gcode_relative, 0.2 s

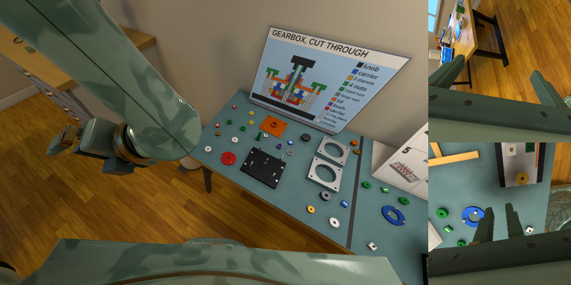R 185 -570 845, 1 0 -100, -90 43 -1, 20. L 290 242 1047, 3 85 -53, 20 -52 -83, 110. Base. Camera 157 3 1312, 56 3 -83, 5 -100 0

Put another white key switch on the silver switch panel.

T1 G91 G1 X34.5 Y34.0 Z0.1 A0.2 B0.1 C2.1 S20.4
